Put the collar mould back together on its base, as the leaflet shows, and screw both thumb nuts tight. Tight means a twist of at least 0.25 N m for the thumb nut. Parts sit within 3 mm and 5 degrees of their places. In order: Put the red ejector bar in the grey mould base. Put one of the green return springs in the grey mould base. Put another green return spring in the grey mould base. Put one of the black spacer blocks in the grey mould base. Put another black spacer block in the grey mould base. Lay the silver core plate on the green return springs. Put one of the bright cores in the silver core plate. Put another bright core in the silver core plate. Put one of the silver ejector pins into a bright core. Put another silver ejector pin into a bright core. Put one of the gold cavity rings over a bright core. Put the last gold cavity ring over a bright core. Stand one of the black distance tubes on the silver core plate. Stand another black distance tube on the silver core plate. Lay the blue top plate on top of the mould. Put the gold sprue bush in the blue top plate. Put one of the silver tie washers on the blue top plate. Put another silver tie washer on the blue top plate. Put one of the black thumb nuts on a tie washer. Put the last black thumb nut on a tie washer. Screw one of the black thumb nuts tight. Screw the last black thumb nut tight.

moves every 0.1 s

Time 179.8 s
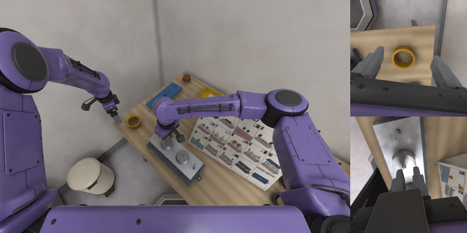C554 R493639326500600500568500573020e574570314 L424643359500600499447500585094e433526301 E500555

R549476516500507500500e546489489 L548535524
R557480518500508500500e551488484 L538533519
R559484519499507500500e548491482 L527530513
R551488516499506500500e541493482 L514520507
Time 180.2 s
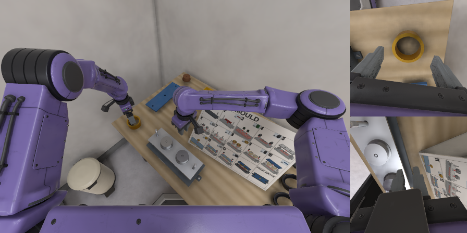C554 R511633332499600500574500567020e589566310 L436654365500600499447500585094e440537307 E500555

R540491512499505500500e533496484 L505510503
R525495507e519499490
R512497504500502499500
hold
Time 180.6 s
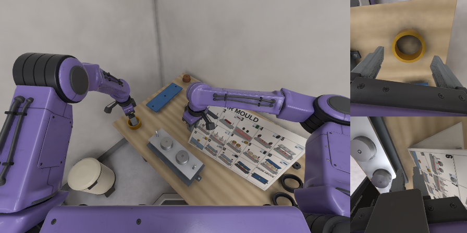C554 R519632335499600500576501565020e598566306 L437656366500600500447500585094e441540309 E500555

hold
hold
hold
R500500499 L501507500
L501516500
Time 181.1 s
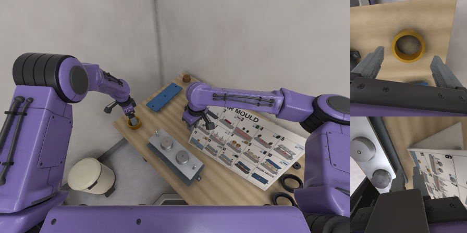C554 R519632335500600500577500564020e598566306 L437656366500600500447500585094e441540309 E500555

L501526500
L500530500
L500529501
L500526500
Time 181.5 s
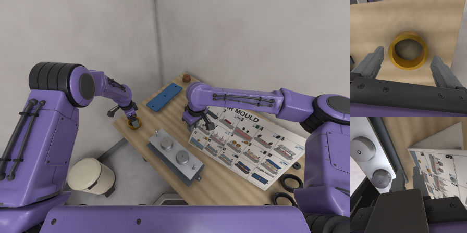C554 R519632335500600500577500564020e598566306 L437664366500600500447500585094e441547311 E500555

L501520500
L501514499
L500508500
L500503500
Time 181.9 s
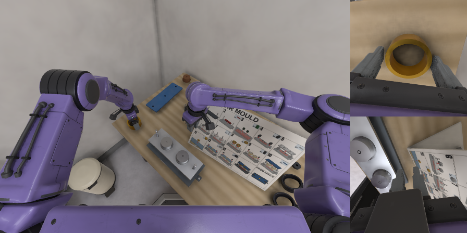C554 R519632335500600500577500564020e597566306 L437671366500600500447500585094e441551313 E500555

hold
hold
L500500500500500500460
L500500500500500500460
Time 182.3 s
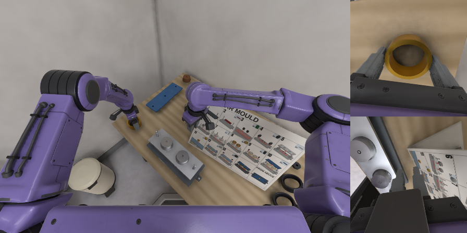C554 R519632335500600500577500564020e597566306 L437671366500600500447500585081e440552313 E500555

L500500500500500500460
L500500500500500500490
L500496500500500500490
L500489500500500500490
L500478500
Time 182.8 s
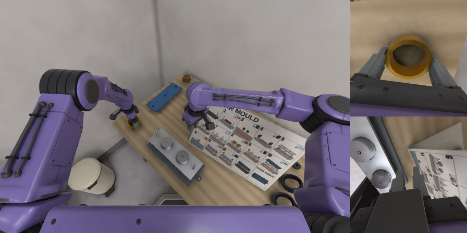C554 R519632335500600500577500564020e598566306 L437671366500600500447500585081e441551312 E500555

L500465500
L500452500e503466488
L500444499
L500438500
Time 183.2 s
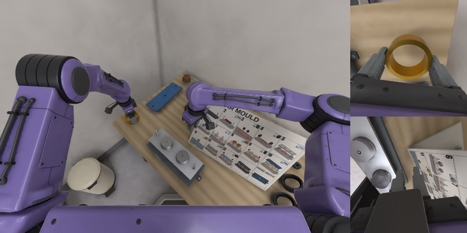C554 R519631335500600500577500564020e598566306 L437655366500600500447500585081e441540309 E500555

L500437500
L500439500
L500445499
L500454500
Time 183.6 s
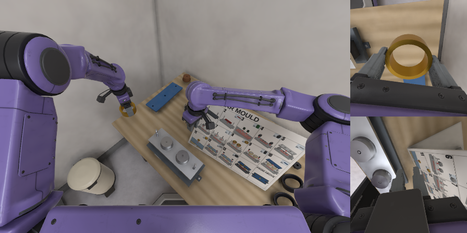C554 R519631335500600500577500564020e598566306 L437637366500600500447500585081e441528302 E500555

L500464500
L500476500
hold
hold
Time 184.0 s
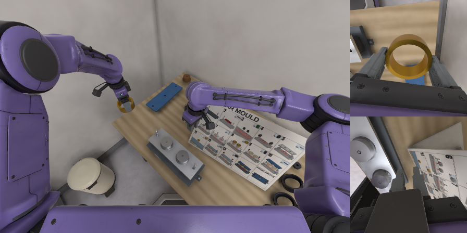C554 R519631335500600500577500564020e598566306 L437628366500600500447500585081e441523299 E500555

hold
B499500500
B491500502
B477500505
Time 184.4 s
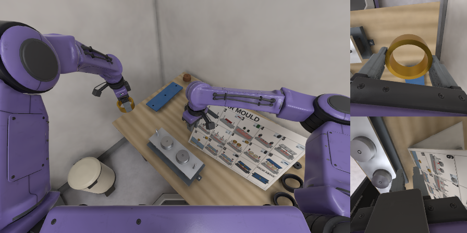C554 R519631334500600500577500564020e598566305 L437628366500600500447500585081e441523298 E500555

L500496497 B461500507
B448500508
B441500510
B441500512
